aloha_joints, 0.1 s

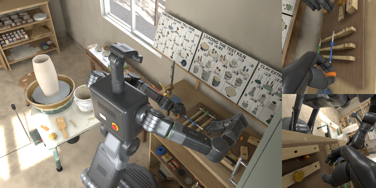R joints 55 66 -64 76 120 -85 -128, 416 -386 89, 26 18 -95, -55 84 1, 29, tips 15 25 125, 24 69 126, 6 68 126, -10 40 66, -22 39 60. L joints 60 2 -90 99 17 -82 39, 402 -125 70, 33 27 -90, -64 77 0, 9, tips 16 -34 125, 24 -59 126, 6 -58 126, -10 -42 59, -21 -40 54. Torso joints 380. Base. Camera -613 -739 1315, 54 51 -67, 69 -72 0
[1.048, 0.040, -1.577, 1.728, 0.304, -1.432, 0.686, 0.09, 0.016, -0.034, 0.125, 0.024, -0.059, 0.126, 0.006, -0.058, 0.126, -0.010, -0.042, 0.059, -0.021, -0.040, 0.054, 0.954, 1.160, -1.110, 1.324, 2.092, -1.484, -2.227, 0.30, 0.015, 0.025, 0.125, 0.024, 0.069, 0.126, 0.006, 0.068, 0.126, -0.010, 0.040, 0.066, -0.022, 0.039, 0.060, 0.380, 0.000, 0.000, 0.000]

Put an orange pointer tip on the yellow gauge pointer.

[1.015, 0.116, -1.541, 1.809, 0.302, -1.422, 0.736, 0.00, 0.016, -0.041, 0.123, 0.023, -0.056, 0.125, 0.007, -0.053, 0.124, -0.011, -0.042, 0.059, -0.021, -0.040, 0.054, 0.953, 1.155, -1.104, 1.266, 2.094, -1.527, -2.295, 0.37, 0.015, 0.022, 0.125, 0.024, 0.073, 0.126, 0.006, 0.072, 0.126, -0.010, 0.040, 0.066, -0.021, 0.039, 0.059, 0.380, 0.000, 0.000, 0.000]
